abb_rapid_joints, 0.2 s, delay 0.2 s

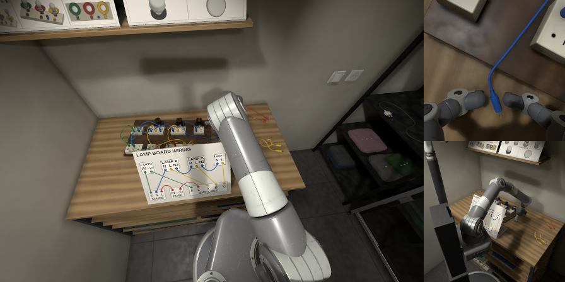R joints -41 68 -31 74 37 69 -70, 628 314 10, -16 24 -96, 77 64 4, 23, tips 0 -24 158, 30 125 157, 0 22 160, -30 125 157. Torso joints 837. Base. Head 16 55. Camera 9 177 875, 55 16 -82, 27 -96 0
MoveAbsJ [-40.6,68.5,-31.0,73.9,37.0,69.1,-69.6], vmax, fine, tool0;
g_MoveTo 22.9;
Set_thumb [0.0,-24.3,158.2];
Set_index [30.3,124.7,157.0];
Set_middle [0.0,21.9,160.3];
Set_ring [-30.3,124.7,157.0];
Set_torso [837.1];
Set_base [0.0,0.0,0.0];
Set_head [15.8,55.1];

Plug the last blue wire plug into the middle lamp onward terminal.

g_MoveTo 9.0;
Set_thumb [0.0,-16.9,158.2];
Set_middle [0.0,13.8,160.3];
Set_ring [-30.3,124.7,157.1];
Set_head [15.7,55.1];
